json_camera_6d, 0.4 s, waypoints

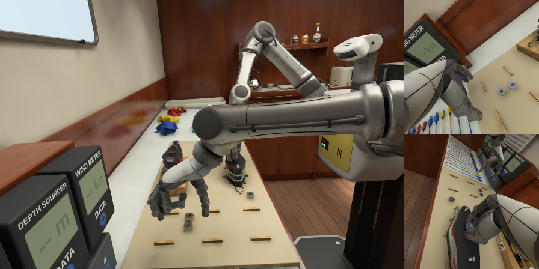R 121 80 844, 8 95 32, -48 31 -82, 17, tips 16 33 134, 26 65 136, 7 65 135, -11 47 61. L -44 177 532, 6 94 32, 100 -6 -2, 84, tips 10 -1 134, 25 -101 136, 7 -102 135, -11 -44 71. Base. Camera 1269, -6 -95 -32
{"right": {"position": [0.121, 0.080, 0.844], "rotation": [0.871, 0.089, -0.483, -0.485, 0.314, -0.817], "gripper": 0.017, "thumb": [0.016, 0.033, 0.134], "index": [0.026, 0.065, 0.136], "middle": [0.007, 0.065, 0.135], "ring": [-0.011, 0.047, 0.061]}, "left": {"position": [-0.044, 0.177, 0.532], "rotation": [0.005, -0.324, 0.946, 0.998, -0.056, -0.024], "gripper": 0.084, "thumb": [0.010, -0.001, 0.134], "index": [0.025, -0.101, 0.136], "middle": [0.007, -0.102, 0.135], "ring": [-0.011, -0.044, 0.071]}, "base": [0.000, 0.000, 0.000]}

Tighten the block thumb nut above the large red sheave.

{"right": {"position": [0.120, 0.080, 0.843], "rotation": [0.154, 0.300, -0.941, -0.986, 0.104, -0.128], "gripper": 0.002, "thumb": [0.018, 0.050, 0.129], "index": [0.024, 0.057, 0.133], "middle": [0.007, 0.058, 0.132], "ring": [-0.011, 0.047, 0.061]}, "left": {"position": [-0.044, 0.177, 0.532], "rotation": [0.004, -0.324, 0.946, 0.998, -0.055, -0.024], "gripper": 0.084, "thumb": [0.010, -0.001, 0.134], "index": [0.025, -0.101, 0.136], "middle": [0.007, -0.101, 0.135], "ring": [-0.011, -0.044, 0.071]}, "base": [0.000, 0.000, 0.000]}
